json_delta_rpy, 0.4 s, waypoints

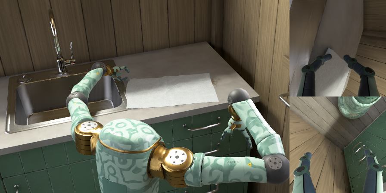R 302 -257 987, 0 0 -100, 0 100 0, 83, tips 0 -50 96, 0 49 97. L 620 392 946, 82 -26 -51, 48 -16 86, 19, tips 0 15 96, 0 -15 97. Camera -764 -604 1856, 71 47 -52, 51 -86 -7

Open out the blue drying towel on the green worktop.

{"right": {"position": {"x": -0.2, "y": 0.2, "z": 0.1}, "rotation": {"roll": 0.1, "pitch": 0.0, "yaw": 0.0}}, "left": {"position": {"x": -4.2, "y": 1.5, "z": 39.4}, "rotation": {"roll": 3.4, "pitch": 0.1, "yaw": -0.9}, "thumb": {"thumb_x": 0.0, "thumb_y": 0.2, "thumb_z": 0.0}, "index": {"index_x": 0.0, "index_y": -0.5, "index_z": -0.1}}}
